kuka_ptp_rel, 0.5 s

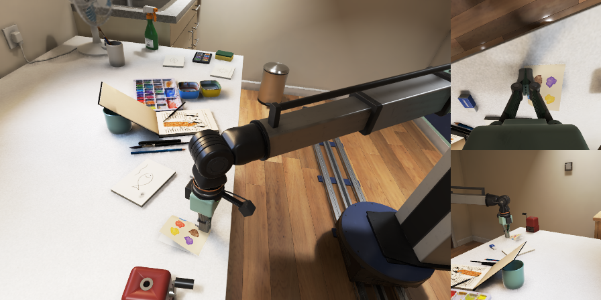R joints -27 84 227 234 0 -84 44, 868 412 15, 0 0 -100, 30 95 0, 0. Torso joints 593. Camera 844 788 564, -1 -77 -63, -99 -7 9

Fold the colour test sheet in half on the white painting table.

PTP_REL {A1 0.97, A2 0.96, A3 7.4, A4 7.3, A5 -0.01, A6 -0.91, A7 -0.97}
GRIP(0.1)
